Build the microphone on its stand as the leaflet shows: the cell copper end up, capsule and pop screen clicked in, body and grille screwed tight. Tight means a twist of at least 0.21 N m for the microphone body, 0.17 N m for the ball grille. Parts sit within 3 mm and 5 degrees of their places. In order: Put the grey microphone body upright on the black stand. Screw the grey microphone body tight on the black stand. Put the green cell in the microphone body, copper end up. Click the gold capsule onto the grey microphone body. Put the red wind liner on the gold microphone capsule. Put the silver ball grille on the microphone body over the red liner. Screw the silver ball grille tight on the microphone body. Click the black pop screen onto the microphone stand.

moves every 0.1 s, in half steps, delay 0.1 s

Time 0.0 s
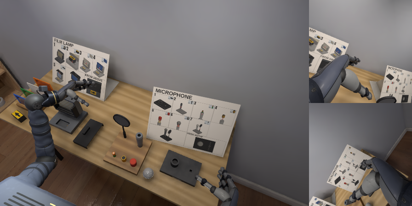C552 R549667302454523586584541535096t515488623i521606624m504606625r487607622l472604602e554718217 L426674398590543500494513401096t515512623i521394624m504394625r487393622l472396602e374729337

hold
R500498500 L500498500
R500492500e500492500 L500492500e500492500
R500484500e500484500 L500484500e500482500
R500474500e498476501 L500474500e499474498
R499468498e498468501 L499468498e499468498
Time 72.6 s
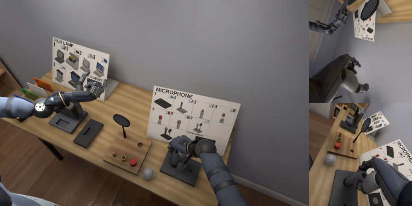C552 R527711340500600499441501581026t515525624i524566625m507568626r490540559l479540554e561650246 L443640389539469587411464527039t516490624i515416625m506457574r490460566l478460559e328624337

R501500502502594499500l500501498e439588466
R503500501500598500500
R503500501500602500500t504529490r499501499
R503500501499604498500
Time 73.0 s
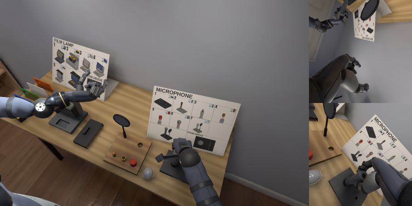C552 R527711340499600500515500599026t514525624i525565625m507568626r490541557l478542551e547669240 L443640390539469587411464527039t516490624i515416625m506457574r490460566l478460559e328624337

R503500501499604498500
R504498499499596498500t508528491m499483493r500502499
R505498497499586498500t511528491
R505498497499574498500t514528491
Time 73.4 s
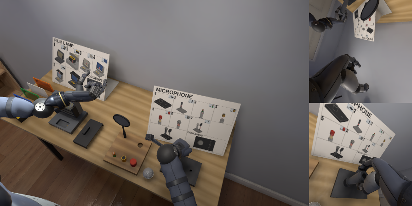C552 R527711340499600500572501569025t507526624i526564625m507568626r490542556l478542551e534679247 L443641390539469587411464527039t516490624i515416625m506457574r490460566l478460559e328624337

R504498495499558498500t516528491
R499498498499532498500
R497498502t517529490i496486495m499487494
hold
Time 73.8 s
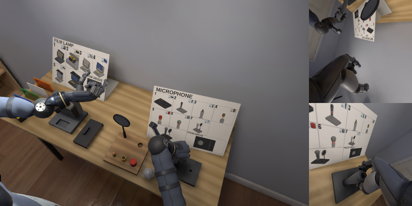C552 R528711339500600500594500534024t507527624i526566625m507565625r490543556l478542551e524683255 L443640389539469587411464527039t516490624i515416625m506457574r490460566l478460559e328624337

Rt518529490m499487495
Rt514520495i497489497m499491497
Rt504506499i499497499m500497499
R498498501500500500500t500499500i500501500m500501500
Rt500498500i500502500m500502500
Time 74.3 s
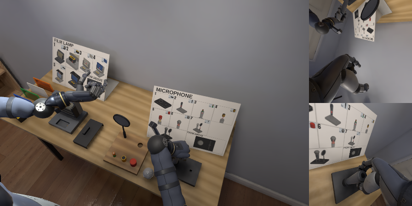C552 R528711339500600500594500534025t507526624i526567625m507566625r490543556l478542551e524682255 L443640390539469587411464527039t516490624i515416625m506457574r490460566l478460559e328624337

R498494501500502500500t501497500i500503500m500503500
R498470501t502496500i500504500m500504500
R496444501503500501500t505488500i499512500m500513499r500499502l500500503e513490516
R484422501513490501500t506486500i499513500m500514499r500498506l501498505e519488507
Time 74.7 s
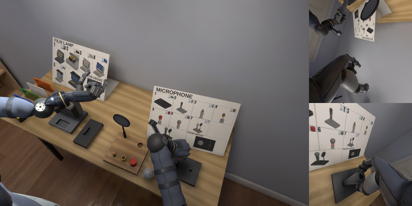C552 R527706340500600500594500534035t508521624i526571625m507571626r490543556l478542551e524682256 L443640390539469587411464527039t516490624i515416625m506457574r490460566l478460559e328624337

R465418501523480502500t505491501i498510500m500510500r500499504l501498506
R432454502534472501500t503496500i499504500r500498506
R403500506541468504500t502500500i499501500
R391530509540466510500l500500502e478524433
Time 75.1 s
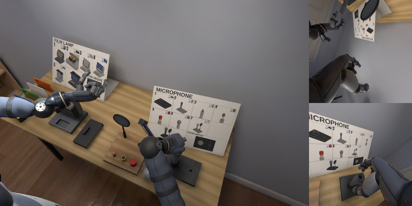C552 R516694341497598520587492548058t514510624i524583625m507583625r490541563l479540557e526682254 L443641390539469587411464527039t516490624i515416625m506457574r490460566l478460559e328624337

R390544510534466511500r500500502e482518440
R392552511526466514500r500500502e483514452
R394554514520464516500l500499501e483510466
R393554515516464518500e484508479
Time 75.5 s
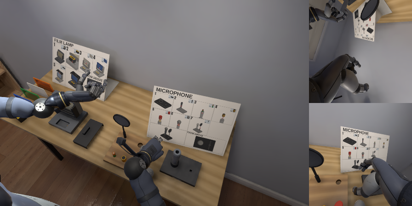C552 R489704345478589540572487568058t514510624i524583625m507583625r490540566l478540559e520687240 L443640390539469587411464527039t516490624i515416625m506457574r490460566l478460559e328624337

R393552515512464518500e484506494
R396550516499466517500l501500500e483506518
R401548517491468515500e482504538
R413542516490472514500e484500541
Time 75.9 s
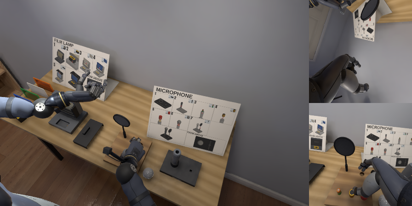C552 R466714348458585533554494584058t514510624i524583625m507583625r490540566l479539560e516688244 L443640389539469587411464527039t516490624i515416625m506457574r490460566l478460559e328624337

R428536514493476512500
R446528509497482509500
R463520505499488506500
R481508503499494503500
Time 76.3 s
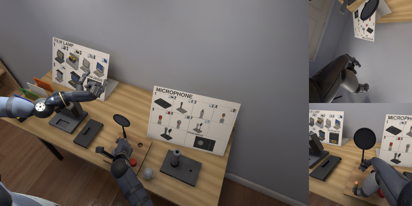C552 R453720350449582524542500591058t514510624i524583625m507583625r490540566l479539560e513688249 L443641390539469587411464527039t516490624i515416625m506457574r490460566l478460559e328624337

hold
hold
R502502499
hold
hold
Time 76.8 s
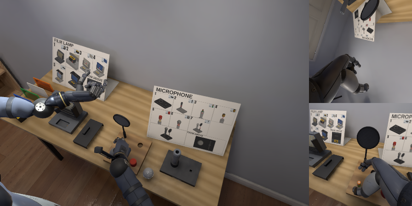C552 R452721350448582523541500591058t514510624i524583625m507583625r490540566l479539560e513688249 L443641390539469587411464527039t516490624i515416625m506457574r490460566l478460559e328624337

hold
R502502499
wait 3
Rt501499501i500502501m499499500
Rt501494501i498508501m499486494
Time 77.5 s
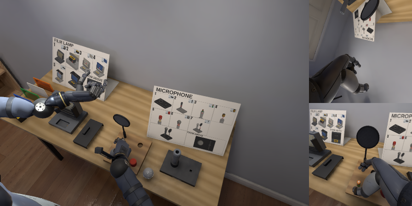C552 R452721350448582523541500591058t514510624i524583625m507583625r490540566l479539560e513688249 L443640390539469587411464527039t516490624i515416625m506457574r490460566l478460559e328624337

Rt501486501i495515500m498467477
Rt500482499i494518498m500465459
Rt500485498i494513497m502479459
Ri496506498
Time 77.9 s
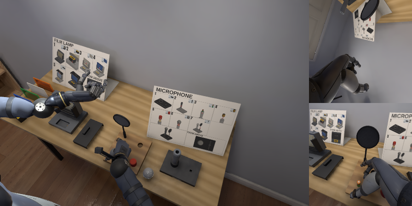C552 R452721350448582523541500591066t515493625i518602625m506546591r490540566l479539560e513688249 L443640390539469587411464527039t516490624i515416625m506457574r490460566l478460559e328624337

Rm500499491
Rm500500497
hold
Rm500500499
Ri500497501
Rt500508501i500485502
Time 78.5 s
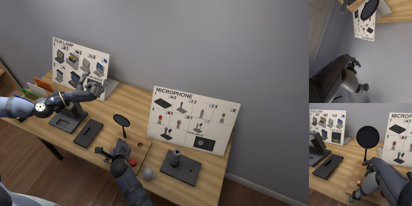C552 R452721350448582523541500591071t515488623i515605624m506544574r490540566l479539560e513688249 L443640390539469587411464527039t516490624i515416625m506457574r490460566l478460559e328624337

R500500500500498500500t500511501i500483501
R500508500t500513501i500487500
R502522499501500502500t500512500i500489500
R501532497t500512500i500487500
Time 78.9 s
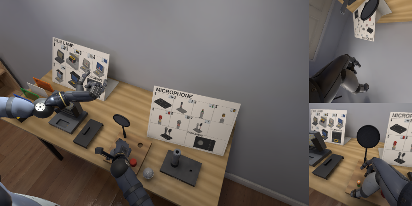C552 R452722350448582523540500592049t515501625i515587625m506544574r490540566l479539560e514688249 L443640390539469587411464527039t516490624i515416625m506457574r490460566l478460559e328624337

R501536497t500512500i500488500
R502532499t500511500i500495500
R502526499t500510500i500495500
R500516500t500498500i500498500
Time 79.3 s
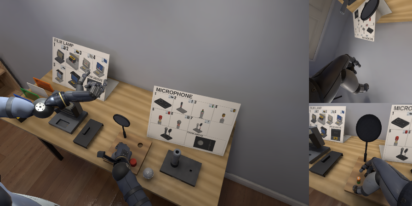C552 R453730349448582524541500591027t515517625i515575625m506544574r490540566l479539560e512689247 L443640390539469587411464527039t516490624i515416625m506457574r490460566l478460559e328624337

R500506500t500505499i500489498m500500499r500500499l500500499
Rt500503500i500498500m500500501r500501500l500499500
Rt500505500m500500501r500501500l500499500
Rt500505500i500497500m501500500r499500500l501500500
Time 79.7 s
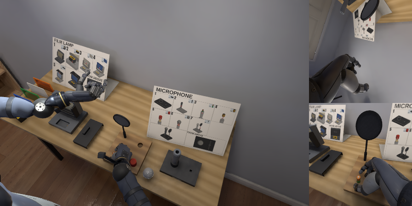C552 R452731350447582524541500591021t515520624i515570625m506544574r490541566l479538560e511689247 L443640390539469587411464527039t516490624i515416625m506457574r490460566l478460559e328624337

Rt501515497i502485497m500500497r500500497l500501498
Rt500501500i500502500m499500500r500499500l500501500
R500498500i499507501m500500501r500500501l500500501
Rt499493501
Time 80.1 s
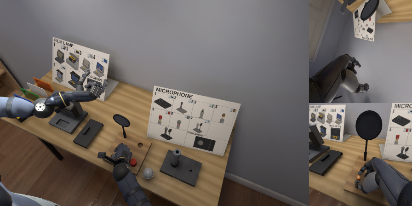C552 R453731349447582524541500591015t515525624i516568625m506543574r490540565l479539559e511689247 L443640390539469587411464527039t516490624i515416625m506457574r490460566l478460559e328624337

hold
hold
Rt500506500i500495500
R500500500500498500500t500505500
R500500500500500500500t500505500i500495500
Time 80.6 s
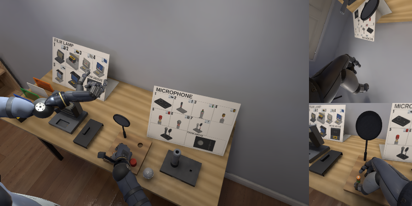C552 R452731350447582524541500591015t515526624i515568625m507544574r490540566l479539560e512689247 L443640390539469587411464527039t516490624i515416625m506457574r490460566l478460559e328624337

R500500500t500504500i500495500
Ri500495500
R500500500500498500500t500504500i500495500
R500500500500500500500t500504500i501495500
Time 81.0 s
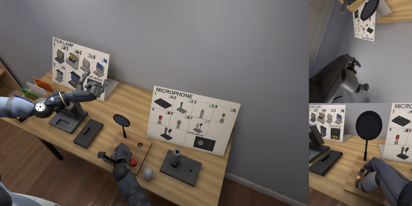C552 R452731350448582524541500591008t515530624i515563626m507544574r490540566l479539560e511689247 L443640390539469587411464527039t516490624i515416625m506457574r490460566l478460559e328624337

Rt500504500i501495500
Rt500504500i501494500
Rt500504499i500495498l500500499
Rt500509497i501490496m500500497r500500497l500500498
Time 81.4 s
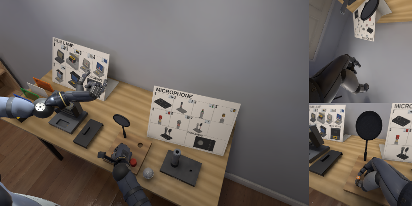C552 R453731350448582524541500591003t515533625i516559626m507544574r490540566l479539560e511689247 L443640390539469587411464527039t516490624i515416625m506457574r490460566l478460559e328624337

Rt501514495i502487494l501500497
R500498500m500500497r500500497l501501497
R500486500t501515495i502487495m500500497r500500497e508498505
R500474500m500500497r500500497l501501498e512496507
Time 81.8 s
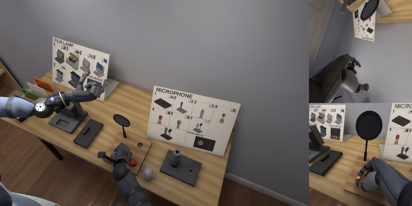C552 R452730350448582523541500591002t515534624i516557625m507544571r490540563l479540556e512689248 L443641390539469587411464527039t516490624i515416625m506457574r490460566l478460559e328624337

R504462499m500500497r500500497l500500498
R512454500
R537444495m500500497r500501497l500500498
R566440491
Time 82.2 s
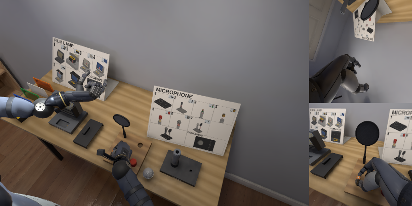C552 R454721349447582524541500591002t515534624i516558625m507544568r490540560l478540554e517687248 L443640390539469587411464527039t516490624i515416625m506457574r490460566l478460559e328624337

R588442488t502514496m500500497r500501498l500501498
R599446488e587460484
R604450487m500501498r500501498l500501499e590452480
R604452487e585446476
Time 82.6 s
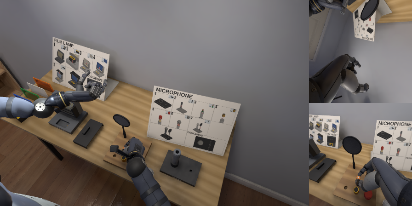C552 R471710347448582524541500591002t515534624i516558625m507544565r490541557l478541552e530682245 L443641390539469587411464527039t516490624i515416625m506457574r490460566l478460559e328624337

R604452487
R604450487
R603450485
R603452485
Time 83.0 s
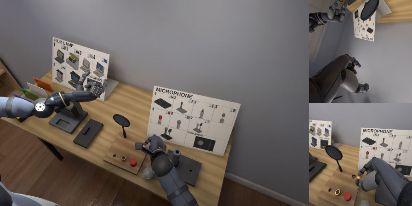C552 R497698344448582524541500591002t515534624i516558625m507545564r490542556l478541551e551666237 L443640390539469587411464527039t516490624i515416625m506457574r490460566l478460559e328624337

R601454487
R598456489
R586466489
R573478491
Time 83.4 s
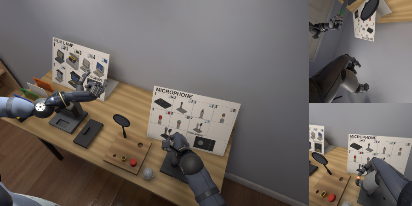C552 R518688341448582524541499591002t515534624i516558625m507545564r490542556l478541551e561651230 L443640390539469587411464527039t516490624i515416625m506457574r490460566l478460559e328624337

R551498493
R531512496
R513512498
R504504499
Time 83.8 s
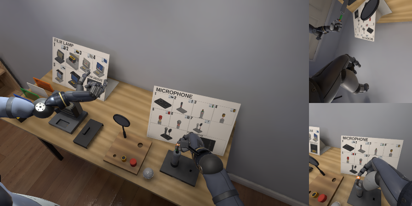C552 R528688340447582524540500591002t515534624i516558625m507545564r490542556l478541551e563648228 L443640390539469587411464527039t516490624i515416625m506457574r490460566l478460559e328624337

hold
hold
R499502498501500497500
R499506496504500495500
R499510496507500493500
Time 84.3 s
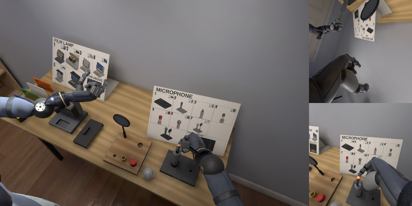C552 R528689340448582524540499591002t515534624i516558625m507545564r490542556l478541551e563648227 L443640390539469587411464527039t516490624i515416625m506457574r490460566l478460559e328624337

R498512497506500494500
R499510498
R500510500
R500512500
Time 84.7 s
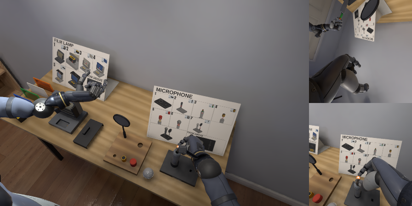C552 R528691340451583527540494591002t515534624i516558625m507545564r490542556l478541551e562649226 L443640390539469587411464527039t516490624i515416625m506457574r490460566l478460559e328624337

R500512500e501498502
R499516498
R500520500
R500518500
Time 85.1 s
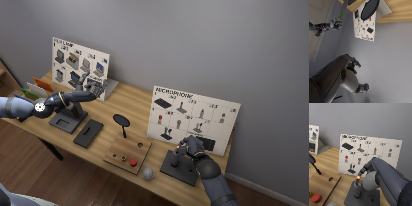C552 R528693339451583527540494591002t516534624i516557625m507545564r490542556l478541551e562649226 L443640389539469587411464527039t516490624i515416625m506457574r490460566l478460559e328624337

R500516500
R500514500
R500514500
R500516500t500515495i502488496m500500499r500501500l500501499
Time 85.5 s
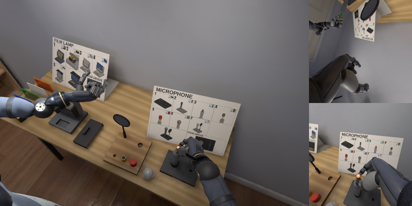C552 R528696340451583527540494591002t516534624i516557625m507545564r490542556l478541551e562650226 L443640390539469587411464527039t516490624i515416625m506457574r490460566l478460559e328624337

R500516500
R500516500
R499516498
hold
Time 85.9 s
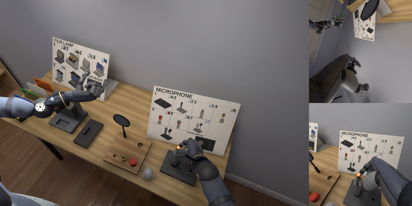C552 R528698340451583527540494591002t515534624i516558625m507545563r490543556l478542551e561651227 L443640390539469587411464527039t516490624i515416625m506457574r490460566l478460559e328624337

hold
hold
R500500500
R500494500497500499500
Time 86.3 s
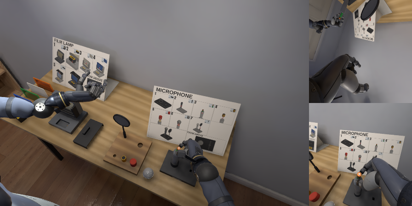C552 R528699340451583527540494591002t515535624i516558625m507545563r490543556l478542551e561651226 L443640390539469587411464527039t516490624i515416625m506457574r490460566l478460559e328624337

R500490500491500497500
R498490501483500497500
R498494504481500496500t503514495i502486495
R499498503482500495500
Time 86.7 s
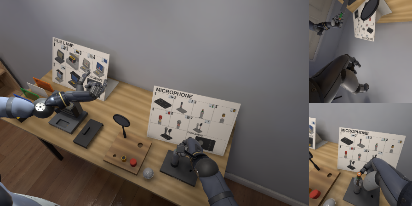C552 R528697339453586520540501592002t514535624i516558625m507545563r490543556l478542551e562650229 L443640390539469587411464527039t516490624i515416625m506457574r490460566l478460559e328624337

hold
R500500500496500498500
hold
hold
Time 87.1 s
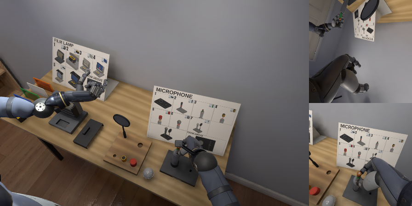C552 R528697340455588514540506591002t515535624i516558625m507545563r490543556l478542551e562651232 L443640390539469587411464527039t516490624i515416625m506457574r490460566l478460559e328624337

hold
R498500501
R497504499
R499508498
R500510500
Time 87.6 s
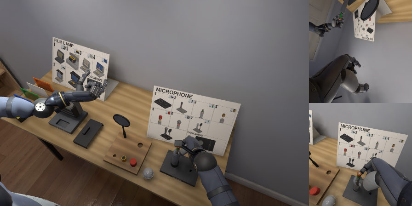C552 R528698339455588514540506591002t515535624i516558625m507545563r490543556l478542551e561651232 L443640390539469587411464527039t516490624i515416625m506457574r490460566l478460559e328624337

R500510500
R499510498
R500500500
R499498498
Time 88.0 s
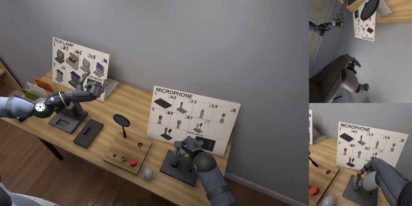C552 R528699340455588514540506591001t516536623i516559626m507545563r490543556l478542551e561651232 L443640390539469587411464527039t516490624i515416625m506457574r490460566l478460559e328624337

hold
R500500500t500512496
hold
hold
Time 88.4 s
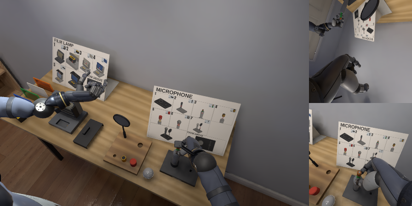C552 R528699340455588514540506591001t516535624i516559626m507545563r490543556l478542551e561651232 L443641390539469587411464527039t516490624i515416625m506457574r490460566l478460559e328624337

R500498500
R500496500
R500496500506500501500
R500498500508500502500
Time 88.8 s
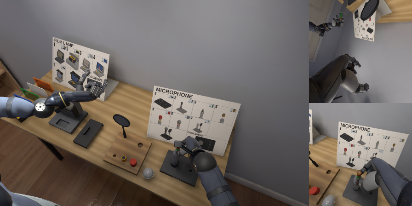C552 R528698340455588514540506591001t516535624i516559626m507545563r490543556l478542551e561651232 L443641390539469587411464527039t516490624i515416625m506457574r490460566l478460559e328624337

R501500497
hold
hold
hold
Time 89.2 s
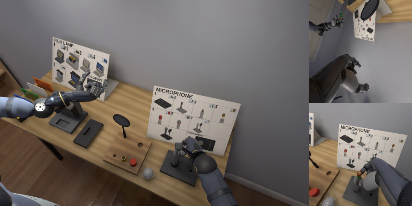C552 R528698340454587517540503591001t516535624i516559626m507545563r490543556l478542551e561651231 L443640390539469587411464527039t516490624i515416625m506457574r490460566l478460559e328624337

hold
R502500499
R502504499
R500508500
R500510500
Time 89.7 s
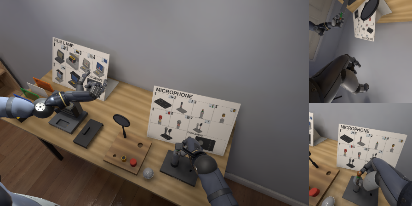C552 R528699340454587517540503591001t516535624i516559626m507545563r490543556l478542551e561651231 L443640390539469587411464527039t516490624i515416625m506457574r490460566l478460559e328624337

R500510500
R499508498500500500500
hold
hold
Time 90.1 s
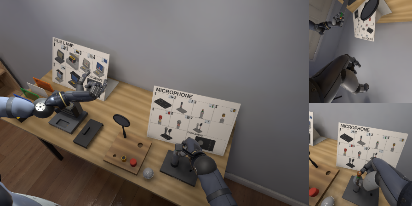C552 R528700340454587517540503591001t516535624i516559626m507545563r490543556l478542551e561652231 L443641390539469587411464527039t516490624i515416625m506457574r490460566l478460559e328624337

Rt501509497i502489496
Rt500503499i500496499
Rt500499500i500501500
Rt500498500i500502500
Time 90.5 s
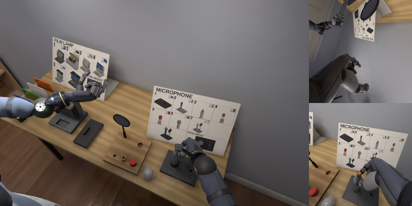C552 R528700340454587517540503591003t515534624i516559626m507545563r490543556l478542551e561652231 L443641390539469587411464527039t516490624i515416625m506457574r490460566l478460559e328624337

Rt500497500i499503500
Rt500496500i499504500
Rt500494500i499507499m500499505r500498504l501498503
Ri500505500m500499504r500499504l501497505
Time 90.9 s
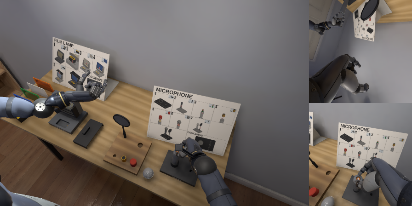C552 R528700340454587517540503591010t515529624i515565626m507545564r490542557l478542551e561652231 L443640390539469587411464527039t516490624i515416625m506457574r490460566l478460559e328624337

Ri500503500m499499507r500498507l501497505
Rm499500504l500499504
Rm500501504r500499505l500500504
R500498500t500500501m500500502r500500502
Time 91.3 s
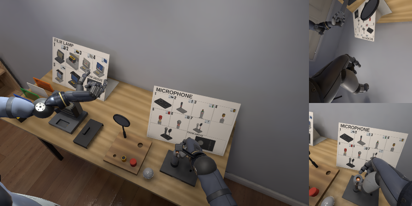C552 R528700340454587517540503591014t515527624i515568626m506544570r490540564l478539557e561652231 L443640390539469587411464527039t516490624i515416625m506457574r490460566l478460559e328624337

Rm500500502r500500502
R500496500m500500502
Rm500500502
Rm500500502
